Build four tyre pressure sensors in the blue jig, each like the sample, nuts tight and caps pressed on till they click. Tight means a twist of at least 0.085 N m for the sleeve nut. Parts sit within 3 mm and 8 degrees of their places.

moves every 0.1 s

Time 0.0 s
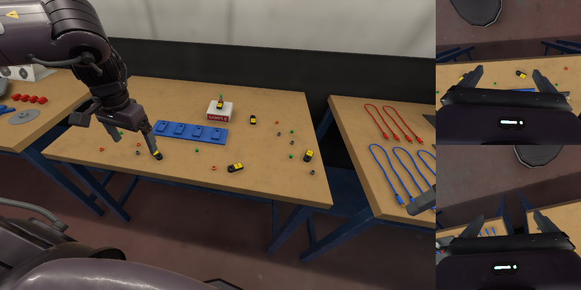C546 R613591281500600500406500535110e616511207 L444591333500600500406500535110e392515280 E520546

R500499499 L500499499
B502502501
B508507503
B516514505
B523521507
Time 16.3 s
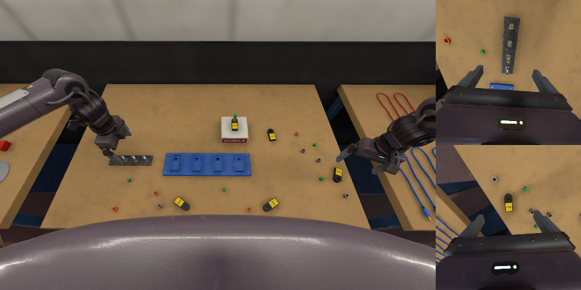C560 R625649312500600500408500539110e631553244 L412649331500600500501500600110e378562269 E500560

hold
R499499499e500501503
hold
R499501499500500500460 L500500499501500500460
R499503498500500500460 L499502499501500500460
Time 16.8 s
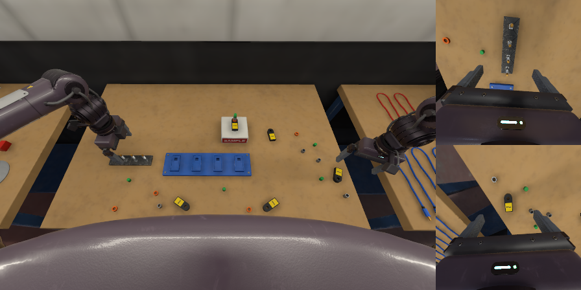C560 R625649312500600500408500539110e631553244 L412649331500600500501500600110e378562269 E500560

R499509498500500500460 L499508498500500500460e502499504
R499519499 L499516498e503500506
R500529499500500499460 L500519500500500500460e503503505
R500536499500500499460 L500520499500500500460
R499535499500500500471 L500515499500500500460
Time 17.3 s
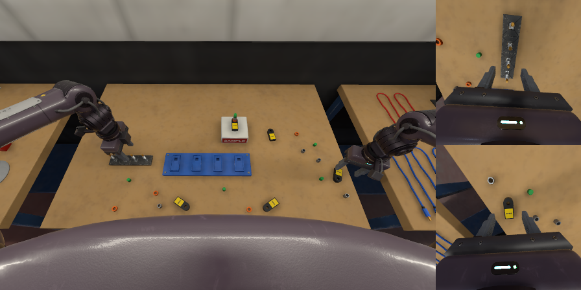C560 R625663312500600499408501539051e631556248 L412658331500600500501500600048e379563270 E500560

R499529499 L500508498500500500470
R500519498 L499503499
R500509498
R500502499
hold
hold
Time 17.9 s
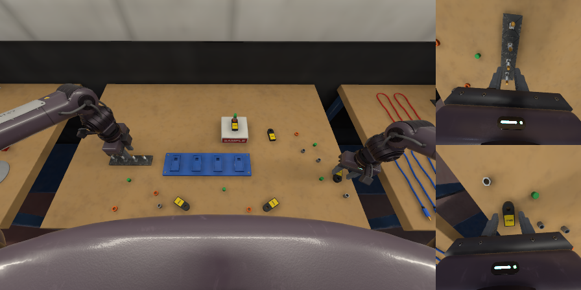C560 R625671312500600500408500539044e630559251 L412659331500600500500500600026e379564271 E500560

hold
R499501499 L500501499
R498503499501501500500 L500503498
R498506498 L500509498
R498508498500500500460 L500514499
R499508499500500500460 L500516499
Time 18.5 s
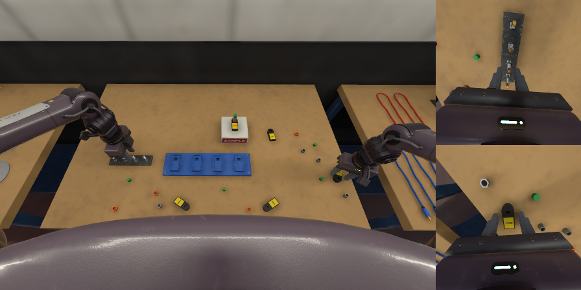C560 R625674312500600500408500540044e629560252 L412663331500600500500500600026e380566271 E500560

R499505499500500500460 L499516500501500500474
R500502499 L499511499
R500500499500500500460 L499505499500500500500
L500502499
hold
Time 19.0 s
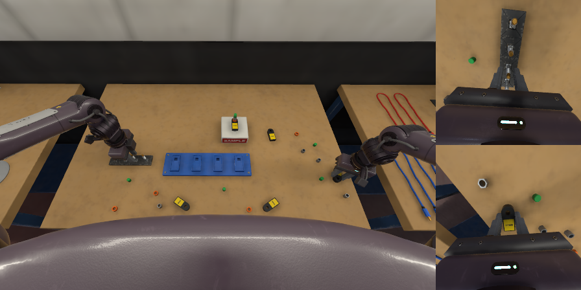C560 R625675312500600500408500540027e629561253 L412669331500600500500500600016e381568272 E500560

hold
hold
hold
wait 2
L500496499
L500491499
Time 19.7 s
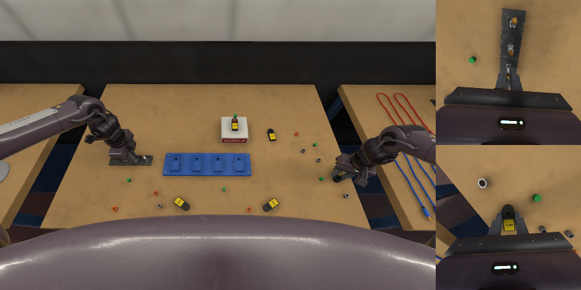C560 R625675312500600500408500540027e629561252 L413668331500600500501500600008e381568272 E500560

L499481499
L500471499
L503465499
L507466498
L513475498
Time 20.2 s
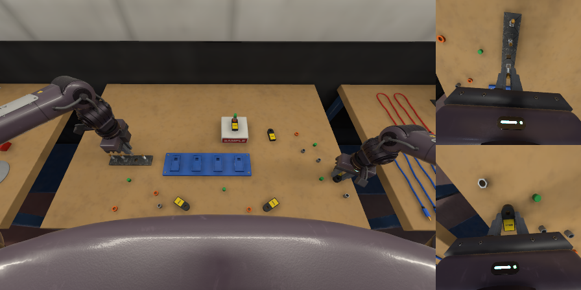C560 R625675312500600500408500540027e629561253 L415652331500600500500500600008e379563270 E500560

L521486499e506494513
L530496499e510492520
L538501500e512493522
L544504499e518495528
L547505499e521498529
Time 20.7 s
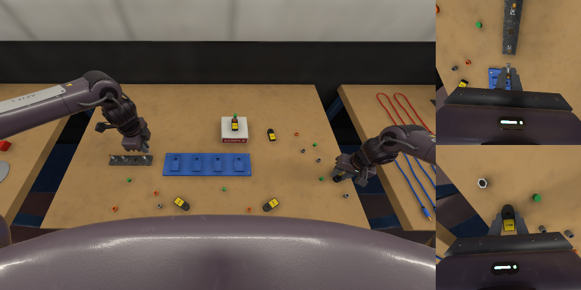C560 R625675312500600500408500540027e629561252 L434651331500600500500500600008e384559280 E500560

L549506498e525500530
L550506498e528501530
L549507499e531503529
L549507499
L549507499e537505526
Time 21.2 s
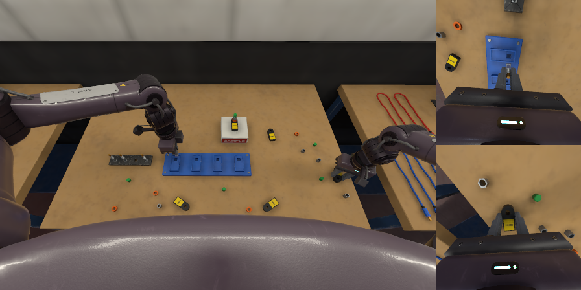C560 R625675312500600500408500540027e629561252 L462655331500600499500501600008e400561296 E500560

L549507499e540501525
L548506499e542503522
L548506498e540507517
L546505498e541508514
L542504499e539506511
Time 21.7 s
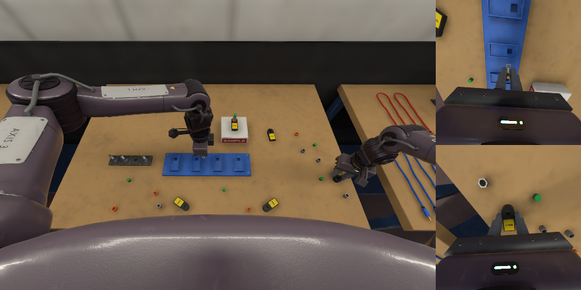C560 R624675312500600500408500540027e629561252 L488659330499600500500500600008e422563306 E500560

L535503499
L528502498
L519500499
L511500499
L505500499
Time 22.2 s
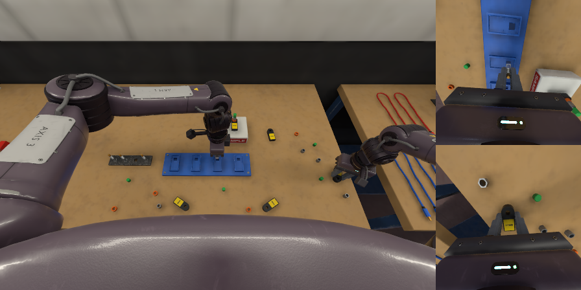C560 R624675312500600500408500540027e629561252 L500660330500600500500500600008e434565309 E500560

hold
hold
hold
hold
hold
L498499499
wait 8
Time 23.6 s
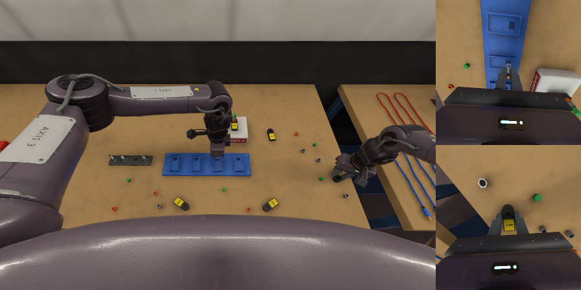C560 R624675312500600500408500540027e629561252 L500660330500600500500500600008e435565309 E500560

L499502499
L499504499
L499505498
L499505498
L499505499
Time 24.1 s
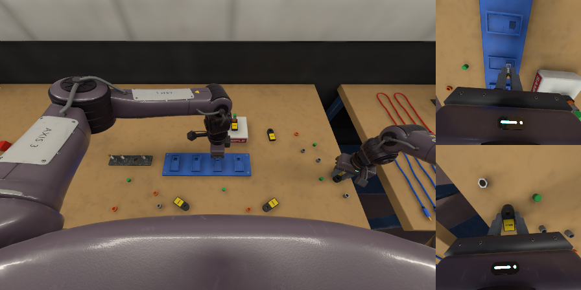C560 R624675312500600500408500540027e629561252 L500662330500600500500500600008e435567309 E500560

L499504499
L499504499
L499504499
L499504499
L499503499
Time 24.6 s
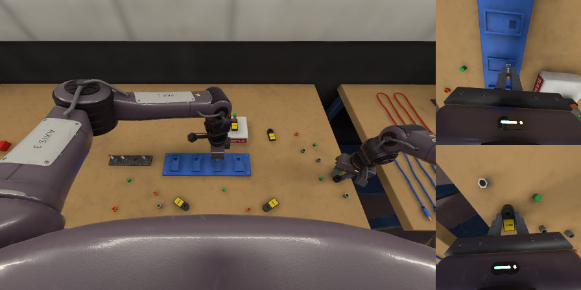C560 R624675312500600500408500540027e629561252 L500665330500600500500500600008e436568308 E500560

L499502499
L499501499
L499501499
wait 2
R498496499 L499500499500501500518
R497490499500498500500
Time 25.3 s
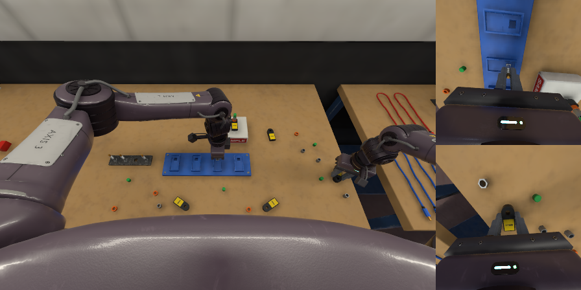C560 R624675312500600500408500540027e629560252 L500666330500600500501500600008e436568308 E500560

R493477500500494500500
R486466500500490500500
R477461502500482500500 L497499499
R468463503500474500500 L495498499
R459473504500467500500 L490498499
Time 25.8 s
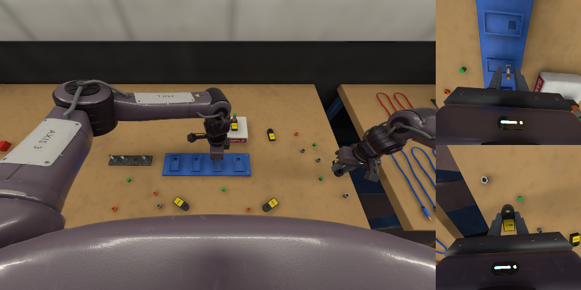C560 R614658313500600500401500513027e630556248 L500666330500600500501500600026e435568308 E500560

R452486505500462500500 L484498499
R448494506500459500500e494506524 L475498499
R447497506500458500500e491506530 L466497499
R446499505500457500500 L458497499
R446499505500457500500 L452496499
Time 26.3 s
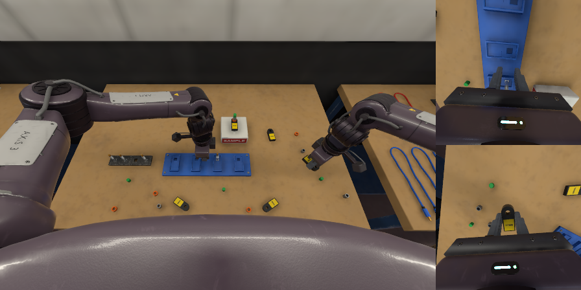C560 R587655316500600500420500439027e627559260 L485665330500600500501500600026e422566305 E500560

R446499505500457500500 L448495498e460490486
R447499505500457500500 L447494499e461487484
R447499505501457500500e475504540 L448494499
R447499505501456500500e471497542 L448494499500499500500
R446499506500456500500e466491544 L448494500
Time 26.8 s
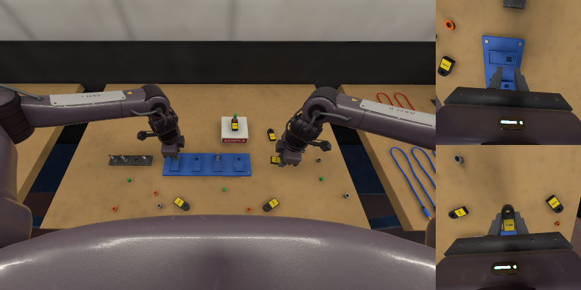C560 R558655320500600500492500400027e615561281 L457662330500600500501500600026e400560295 E500560

R447499505500457500500e462494541 L447495499500500500500
R447499505500457500500e461497536 L449496498
R448499505500457500500e456500533 L453495499
R448499506500457500500e455500529 L460496499
R448499505501457501500e454497525 L468497499
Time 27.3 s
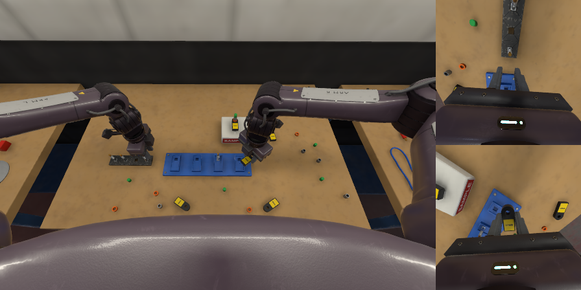C560 R529655324501600499568499427027e593560300 L431660331500600500501500600026e386556282 E500560

R450500505501458501500 L478498499
R454499505500461500500 L487498499
R460499504500467500500 L494498499
R468499503500473501500
R479499502500480501500
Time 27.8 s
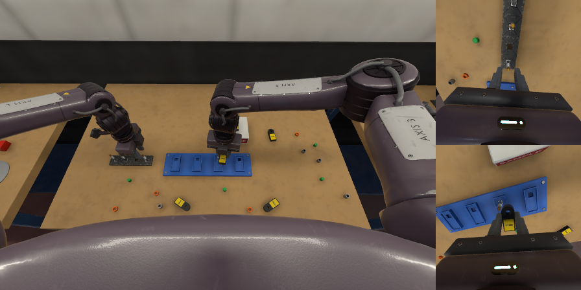C560 R505655327500600500599500487027e571558309 L424659331500600500501500600026e384555278 E500560

R487499500500487501500
R494499499501494500500
R499499499501498500500
hold
hold
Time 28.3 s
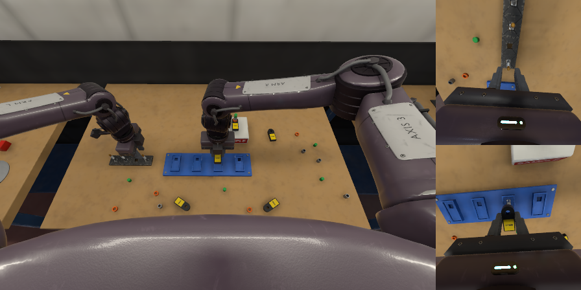C560 R501655327500600500600500499027e567557309 L424659331500600500501500600026e384555279 E500560

hold
hold
R502499499 L502499499
R503499499 L503499499
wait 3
R501501499 L501501498
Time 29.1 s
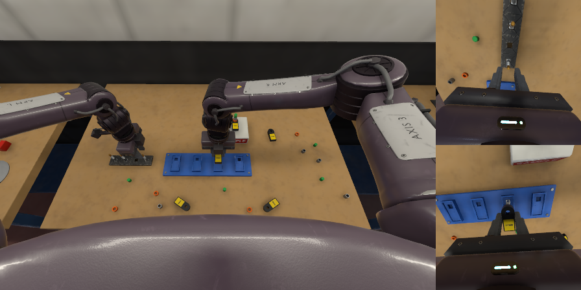C560 R502655327500600500600500499027e567557309 L424659331500600500501500600026e384555279 E500560

R501503499 L501503498
R501505498 L501508499
R501506498 L501513500
R501508499 L501516499
R501510499 L501516499500500500474
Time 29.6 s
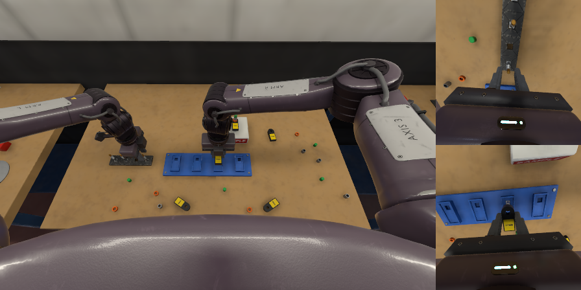C560 R502658327500600500600500499027e567559309 L424665331500600500501500600026e385558280 E500560

R501513499 L501511499
R501515499 L501505499
R501516498
R501515499
R501513499
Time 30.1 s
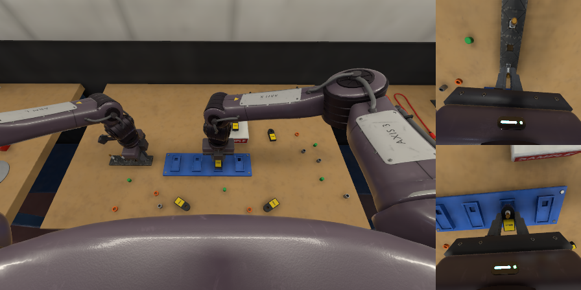C560 R502667327500600500600500499027e565564309 L424668331500600500501500600008e386559281 E500560

R501510499
R501507499
R501505499500500500517
L501495499
L501490498
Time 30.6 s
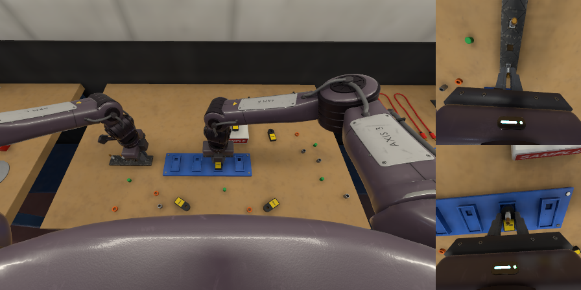C560 R502671327500600500600500499027e564566308 L424668331500600500501500600008e386559281 E500560

L503482498
L505478499
R501496498 L510484499
R501490499 L517493499
R502479499500499500500 L527498499
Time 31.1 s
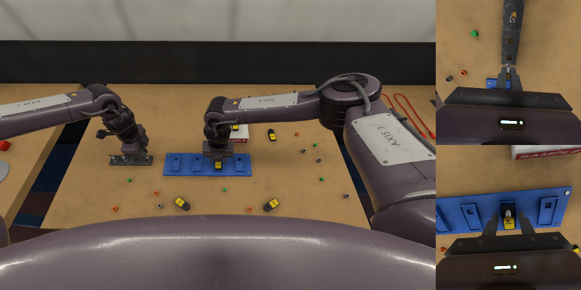C560 R502669327500600500600500499044e565565308 L429660331500600500501500600008e386557281 E500560

R503470498500497500500e504482503 L535499498
R506469494500493500500e509479502 L543499498e521503523
R512475489500488500500e513482500 L548499499e525502526
R519485483500479500500 L551498499
R526495478500470500500 L552499498
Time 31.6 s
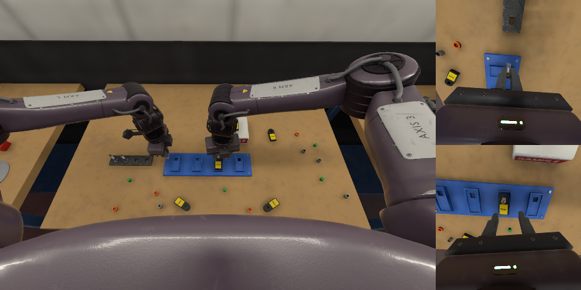C560 R506655323500600501598500520044e572555309 L452660330500600500501500600008e397559293 E500560

R531501472499462500500 L551499498
R535503467499457500500 L547499499
R538506464500454500500 L539499498
R539510463500452500500e529491489 L532499498
R539514463500451500500e526492489 L522499499
